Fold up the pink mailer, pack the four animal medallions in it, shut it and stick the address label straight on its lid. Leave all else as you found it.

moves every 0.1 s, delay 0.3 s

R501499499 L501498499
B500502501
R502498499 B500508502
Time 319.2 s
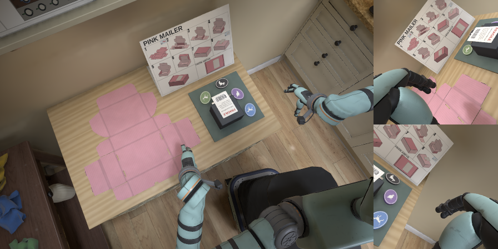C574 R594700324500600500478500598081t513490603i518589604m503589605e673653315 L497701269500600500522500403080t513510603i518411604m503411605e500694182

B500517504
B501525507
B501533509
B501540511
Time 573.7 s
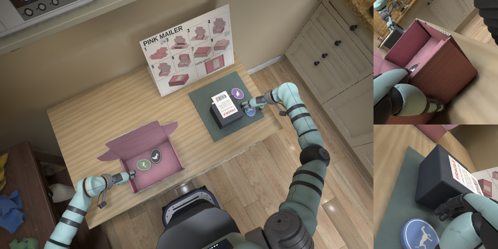C574 R572757337499600500400499504074t512496604i518583605m503583605e605695270 L428762257503600502411503454005t512454603i517437605m504436604e388697181

R500503499
R500503499
R500503499
hold
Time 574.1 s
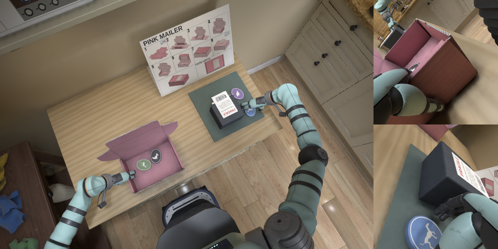C574 R573760337499600500400499504074t512496604i518583605m503583605e604697270 L428762257503600502411503454005t512454603i517437605m504436604e388697181

hold
hold
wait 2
R499498498
Lt503487494
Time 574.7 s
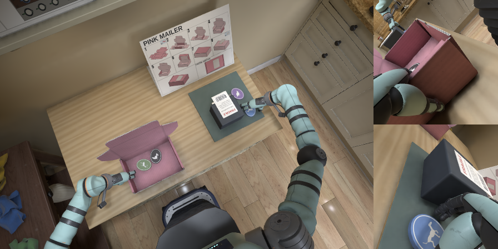C574 R573761337499600500400499504074t512496604i518583605m503583605e603697270 L428762257503600502411503454005t512454603i517437605m504436604e388697181

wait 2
Rt500505500i500495500m500495500
Rt500506500
Rt500506500i500495500m500495500
Rt500506500i500495500m500495500
Rt500506500i500495500m500495500
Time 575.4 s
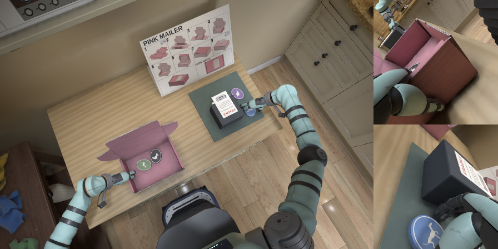C574 R573761337499600500400499504072t513497604i518581605m503582605e604697270 L428762257503600502411503454005t513454603i517437605m504436604e388697181

Rt500506500i500495500m500495500
Rt500505500i500495500m500495500
Rt500505500i500495500m500495500
Rt500500501i500495500m499500500
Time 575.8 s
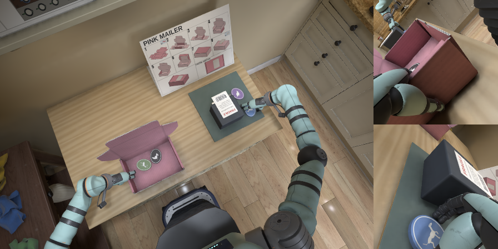C574 R573761337499600500400499504057t513505604i518574605m504575605e604697270 L428762257503600502411503454005t513454603i517437605m504436604e388697181

Rt500505500i500498500m500499500
Rt501512499i500495500m500497500
Rt501519497i500491499m500494499
Rt501517498i500490499
Rt501517498i500488499m500492499
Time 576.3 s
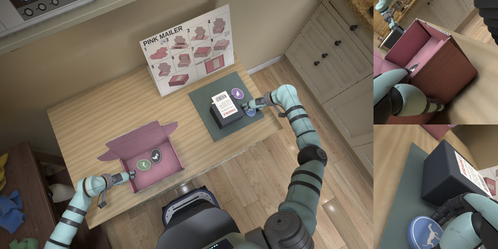C574 R573761337499600500400499504051t513508605i518570605m503572605e604697270 L428762257503600502411503454005t513454603i517437605m504436604e388697181

hold
hold
R501492500m501493499
R502485500
R502480500
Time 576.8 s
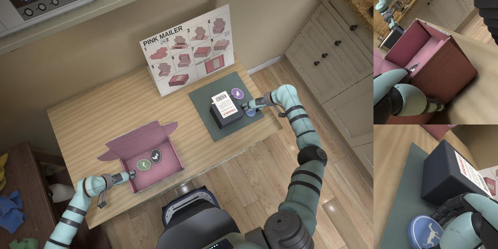C574 R573761337499600500400499504048t513510605i518570605m503571605e604697270 L428762257503600502411503454005t513454603i517437605m504436604e388697181

R502477500
R501475498
R500473497
R499472496
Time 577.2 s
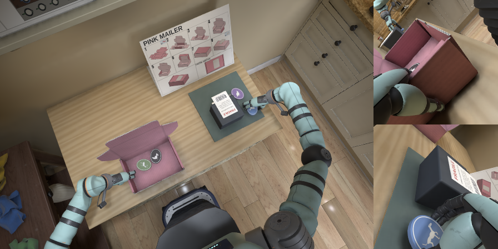C574 R574755337500600500400500504048t513510605i518569605m504571605e606695270 L428762257503600502411503454005t513454603i517437605m504436604e388697181

R497472496
R492475492
R487480487e511486495
R480487481499499500500
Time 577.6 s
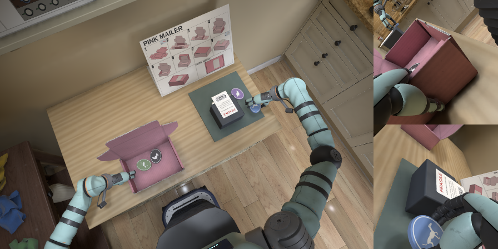C574 R574743336500600500400500504048t513509605i518569605m504571605e610689269 L428762257503600502411503454005t513455603i517437605m504436604e388697181

R474492476
R471496474500498501500
R470496474500498501500
R468496472
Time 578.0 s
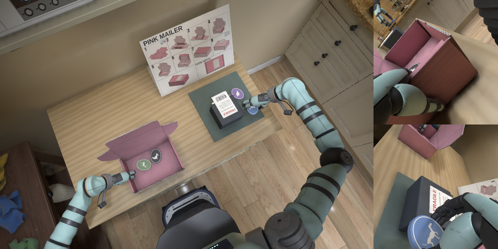C574 R566736330500600500400500503048t513510605i518569605m504571605e615684266 L428762257503600502411503454005t513455603i517437605m504436604e389697181

R467495471499498500500
R467495471
R466495471500498501500
R466497473500498501500
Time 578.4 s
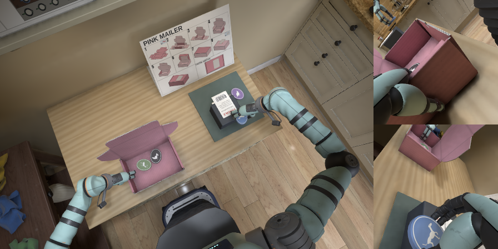C574 R553735319500600500400500501048t513510605i518569605m504571605e618682263 L428762257503600502411503454005t513455603i517437605m504436604e389697181

R465499475499498501500
R462500477499498501500
R460500477500498501500
R461499477500497500500
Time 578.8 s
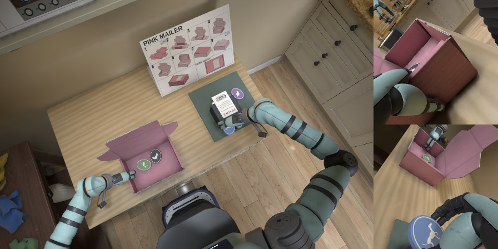C574 R538734307500600500400500498048t513510605i518569605m504571605e617682264 L428762257503600502411503454005t513454603i517437605m504436604e389697181

R462499477500497500500
R462500477500498501500
R463500477500498501500
R463500477500498500500t501515497i499490498m500492499
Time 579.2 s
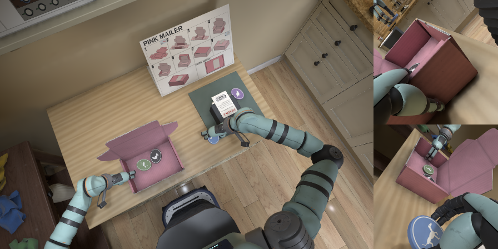C574 R521735297500600500400500495048t513510605i518569605m504571605e610687269 L428762257503600502411503454005t513454603i517437605m504436604e389697181

R463500477500498500500t500510498i500492499m500493500
R510498505500500500500t499496502i500499501m499497501 L500499499500500500500
Rt499495503i500500502m499497501
R513498506500501501500t499496502i500499501m500496500
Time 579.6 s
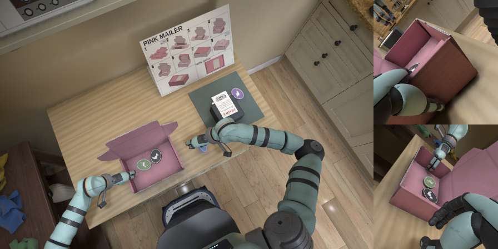C574 R504735288500600500400500492019t514528602i517556604m504562604e600693275 L428762257503600502411503454005t513454603i517437605m504436604e389697181

Rt499502500i500496500m500495500
Rt500504500i500495500m500495500
Rt500504500i500496500m500496500
Ri500496500m500495500
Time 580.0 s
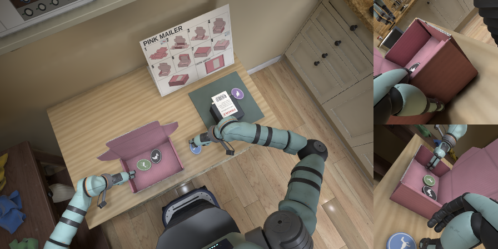C574 R509735290500600499400500492018t513525604i518554605m503557605e601692274 L428762257502600502411503454005t513454603i517437605m504435605e388696181

Rt500503500i500495500m500495500
Rt500504500i500495500m500496500
Ri500495500m500495500
Rt500504500i500495500m500495500
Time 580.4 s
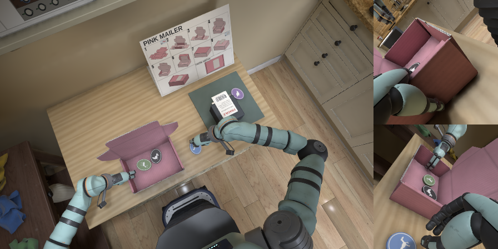C574 R509735290500600499400500492009t513529604i518549605m503552605e602691274 L428762257502600502411503454005t513454603i517437605m504435605e388696181

Rt500499500i500499500m500501500
R499504499500498500500t500491500i500510500m500508500 Lt501488494
R497511500500496500500t500485500i500517500m500514500
R495517502501495500500t500482500i500521500m500516500
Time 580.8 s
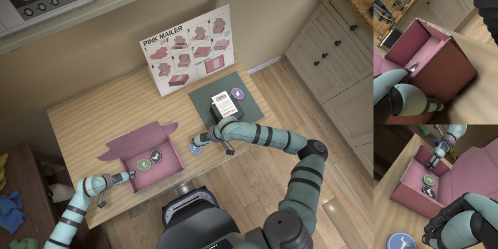C574 R509735290500600499400500492000t513533604i518544606m503546605e602691274 L428762257502600502411503454005t513454603i517437605m504435605e388696181

R495521503501494500500t500481500i500520499m500518500
R495523502500493500500t500481500i500519499m500519500
R495524501501493500500t500482500i500517500m500518500
R496525500501494500500
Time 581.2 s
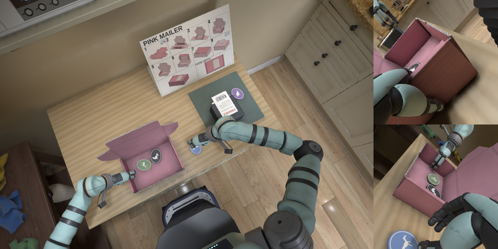C574 R507741291500600500401500486031t513518605i518562606m503561605e599695274 L428762257502600502411503454005t512454603i517437605m504435605e388696181

R497525499
R499521499
R501516499e497513493
R502509498
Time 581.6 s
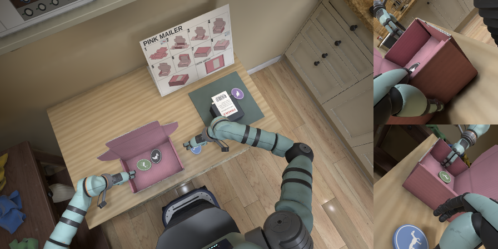C574 R505753292500600500403500477070t513498605i518581606m503581605e595701273 L428762257502600502411503454005t512454603i517437605m504435605e388696181

hold
hold
hold
R500500500
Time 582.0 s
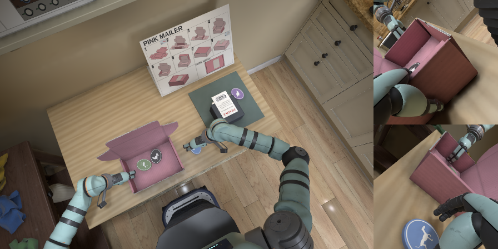C574 R506759292500600500403500477072t513497605i518582606m503582605e593706271 L428762257502600502411503454005t512454603i517437605m504435605e388696181

R500502500
R501503499
R501503498
R501503498
R500504499
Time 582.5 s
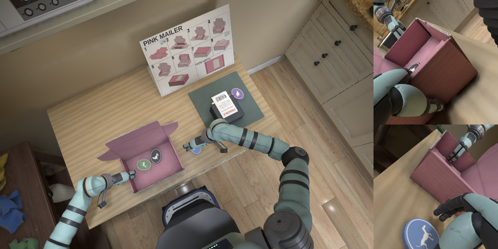C574 R505760292500600500403500477072t513497605i518582606m503582605e593706271 L428762257502600502411503454005t512454603i517437605m504435605e388696181

R500504499
R500504499
R500504499
R500503499
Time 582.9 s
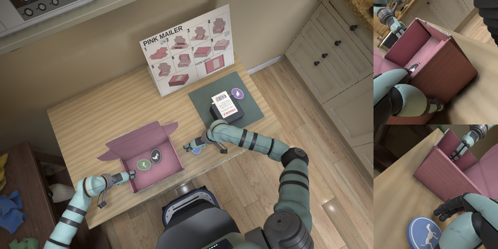C574 R506762292500600500403500477072t513497605i518582606m503582605e593707270 L428762257502600502411503454005t512454603i517437605m504435605e388696181

R500498499 L500499499500500500500
hold
hold
hold
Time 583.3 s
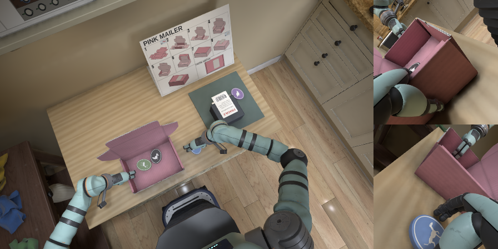C574 R506764292500600500403500477072t513497605i518582606m503582605e593708269 L428762257502600502411503454005t512454602i517437605m504435605e388696181

hold
hold
Rt500502500i500498500m500497500
Rt500505500i500496500m500495500
Rm500495500
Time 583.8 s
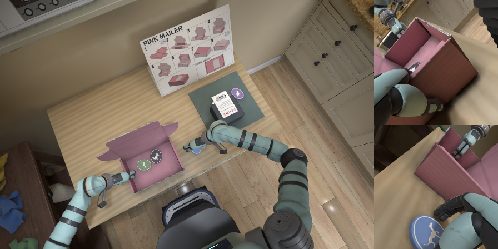C574 R506763292500600500403500477072t513497605i518582606m503582605e593708270 L428762257502600501411502454005t512454602i517437605m504435605e388696181

Rt500504500i500497500m500495500
Rt500504500i500497500m500495500
Rt500504500i500497500m500495500
Rt500504500i500497500m500495500 Lt503489495i501505499m499503499
Rt500504500i500497500m500495500
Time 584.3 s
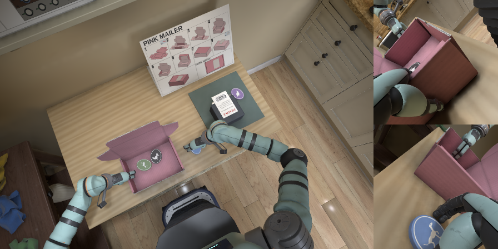C574 R506763292500600500403500477063t513502605i518577606m503577605e593708270 L428762257502600501411502454005t512454602i517437605m504435605e388696181

Rt500504500i500497500m500495500
Rt499500500i500496500m501500500
Rt499499500m500501500
Ri500496500
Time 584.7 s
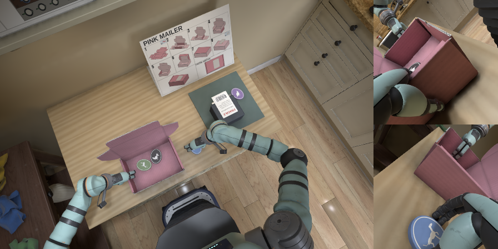C574 R506763292500600500403500477054t513506605i518574606m503571605e593708270 L428762257502600501411502454005t513454603i518437605m503436604e388696181

Ri500496500
Ri500496500
Rt500503500i500499500m500499500
Rt501512499i500495499m500496499
Rt501519498i500490498m500494499
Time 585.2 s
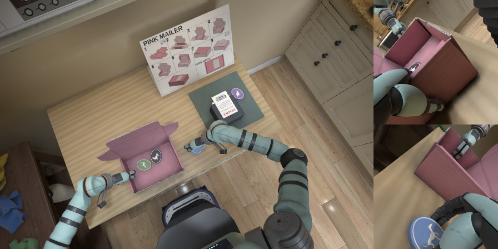C574 R506763292500600500403500477052t512505605i518569606m503571605e593708270 L428762257502600501411502454005t513454603i518437605m503436604e388696181

Rt501519498i500488498m500494499
Rt501520497i500486498m500491499
R500498499
R500493499
R501488499
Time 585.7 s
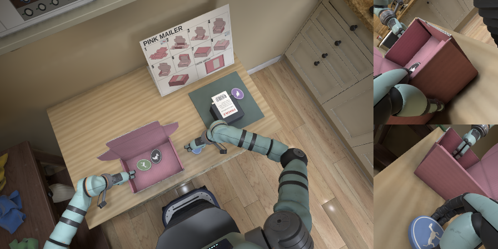C574 R506763292500600500403500477048t513508604i518568605m503570605e593708270 L428762257502600501411502454005t513454603i518437605m503436604e388696181

R501483499
R500480498
R499477497500499500500
R498475496 Lt501488495m501502500
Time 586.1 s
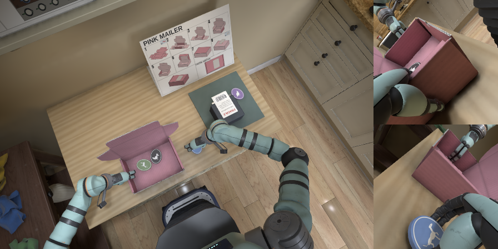C574 R506760292500600500403500477048t513508604i518568605m503569605e593707270 L428762257502600501411502454005t513454603i518437605m503436604e388696181

R496474495
R495475494500501500500
R492476492500502500500
R487479488
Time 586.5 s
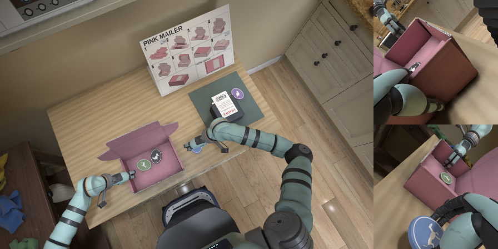C574 R505751291500600501403500476048t513508604i518568605m503569605e595702273 L428762257502600501411502454005t512454603i518437605m503436605e388696181

R481484485500501500500
R475490482500502501500
R473495481
R472497481499501500500
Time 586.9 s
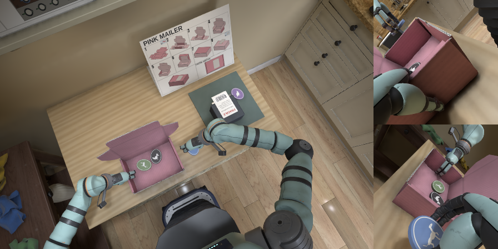C574 R500741287500600501402500478048t513508604i518568605m503569605e593698276 L428762257502600501411502454005t512454603i518437605m504435605e388696181

R472498481499502500500
R472498481e472511502
R472499481500502501500
R472502482
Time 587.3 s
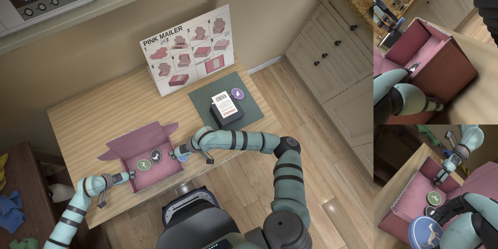C574 R488740279500600500402500481048t513508604i518568605m503569605e584700279 L428762257502600501411502454005t512454603i518437605m504435605e388696181

R475505484501502500500
R480508486501502500500
R487514491 L501499499
R494520495
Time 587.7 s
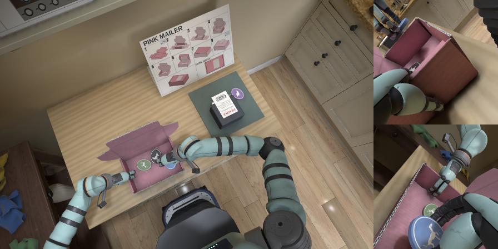C574 R475741272500600500401500483048t513508604i518568605m503569605e572704280 L428762257502600501411502454005t512454603i518437605m504435605e388696181

R499522498
R501522500 Lt503488494i499505499
R502520500
R502518500
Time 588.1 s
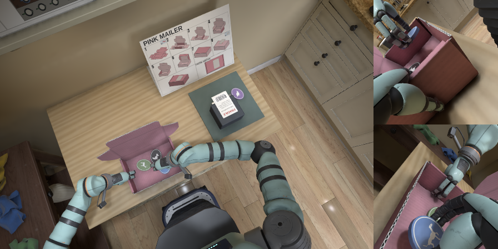C574 R470749268500600500401500485048t513508604i518568605m503569605e565709277 L428762257502600501411502454005t512454603i518437605m504435605e388696181

R501516499
R500513499
R500506499
hold
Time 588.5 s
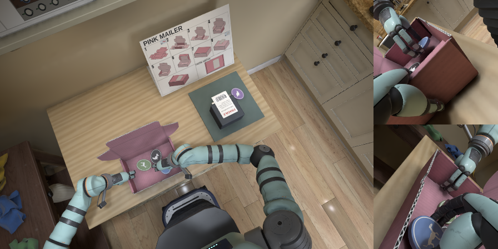C574 R470758269500600500401500485048t513508604i518568605m503569605e566713274 L428762257502600501411502454005t513454603i518437605m504435605e388696181

hold
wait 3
R502499500
hold
hold
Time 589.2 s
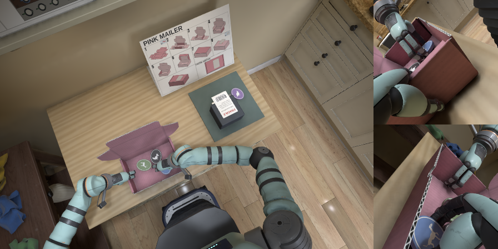C574 R470761269500600501401500485048t513508604i518568605m503569605e566715272 L428762257502600501411502454005t513454602i518437605m504435605e388696181

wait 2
R501500499
hold
R501501500
R501501500
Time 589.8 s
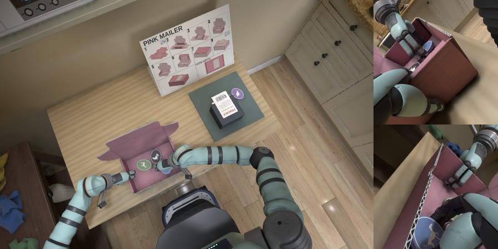C574 R470761269500600501401500485048t513508604i518568605m503569605e566715272 L428762257502600501411502454005t513454602i518437605m504435605e388696181

R501501499
R501501499
R501500499
R501500499 Lt502489495m500503499
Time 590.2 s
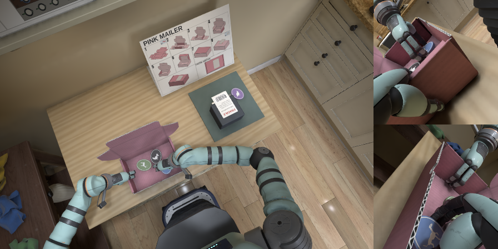C574 R471762269500600501401500485048t513508604i518568605m503569605e566715272 L428762257502600501411502454005t513454602i518437605m504435605e388696181

hold
R501498499 L501498499500500500500
hold
hold
hold
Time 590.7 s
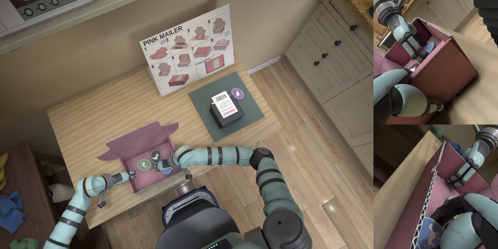C574 R471763269500600501401500485048t513508604i518567605m503569605e566716272 L428762257502600501411502454005t512454603i518437605m504436604e388696181

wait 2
R501499500t500517499i498488499m501493499
Rt500507500i499495500m501497500
R501499499t500499500i500501500m500501500
hold
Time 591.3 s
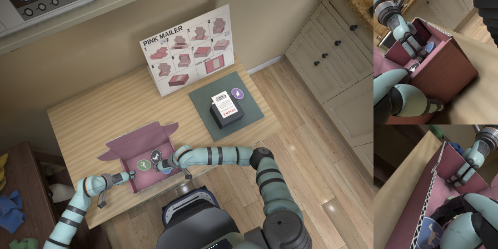C574 R471763269500600501401500485048t513508604i518567605m503569605e566716272 L428762257502600501411502454005t512454603i518437605m504436604e388696181

Rt500499500i501502500m499502500
Rt500499500i501502500m500503500
Rt500497500i500504500m500504500
Ri500504500m500504500
Rt500499500m500504500
Ri500501500
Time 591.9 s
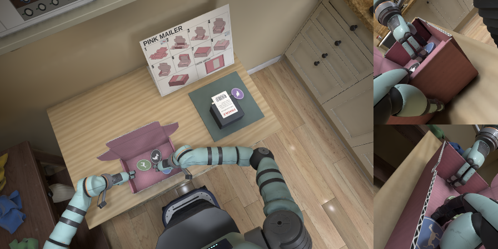C574 R471763269500600501401500485053t512505604i518570605m503571605e566716272 L428762257502600501411502454005t513454603i518437605m504436604e388696181

R501498499
hold
Ri500501500m500499500
Rt500501500m500498500
hold
R500498499t500499500i499502500m500501500
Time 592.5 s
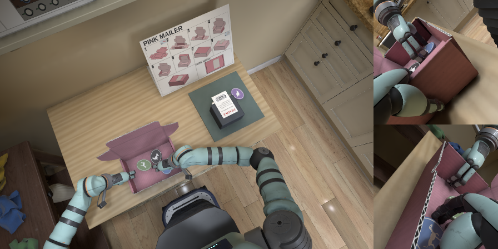C574 R471763269500600501401500485058t512503604i518574605m503575605e566716272 L428762257502600501411502454005t513454603i518437605m504436604e388696181

R500491499t500493500i499508500m500507500
R501483499t500488499i500513499m500513500
R502478499t500488499i500511499m500513500
R501474500i500507499m500508500
R501471500
R502469499
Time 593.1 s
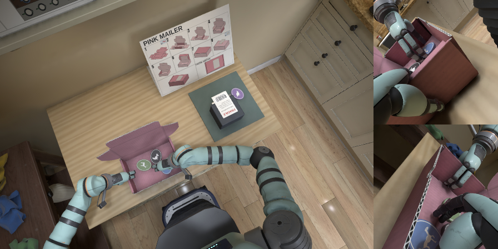C574 R471759269500600501401500485071t512498604i518581605m503581605e566714273 L428762257502600501411502454005t513454603i518437605m504436604e388696181

R504469501500501500500
R506469504500502500500
R512475508499504500500
R520482514499506500500
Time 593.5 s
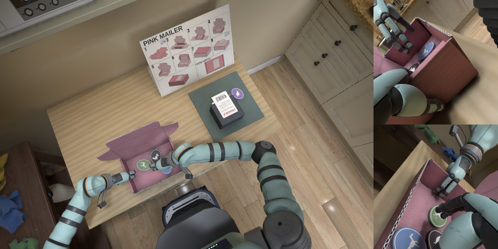C574 R471747269500600501401500485081t512490603i518588604m503589605e566709277 L428762257502600501411502454005t513454603i518437605m504436604e388696181

R527489518500507500500
R531494520500508500500e530494497
R533497521500509500500e532495495
R533497523500510500500e532492494
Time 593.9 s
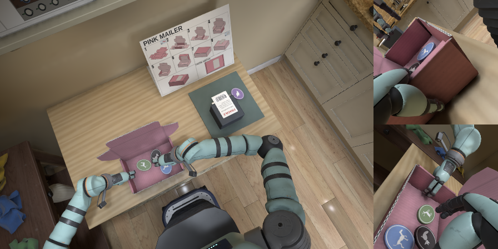C574 R476737272500600500400500491081t512490603i518588604m503589605e572702281 L428762257502600501411502454005t513454603i518437605m504436604e388696181

R535496524500510499500e532489493
R537495524500509499500
R537496524500509500500
R536496524500510500500
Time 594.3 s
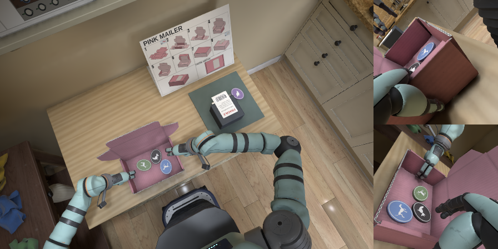C574 R490735282499600500400499505081t512490603i518588604m503589605e586699279 L428762257502600501411502454005t513454603i518437605m504436604e388696181

R535498526500510500500
R533499529500509499500
R531499531500508499500
R531498533501509500500
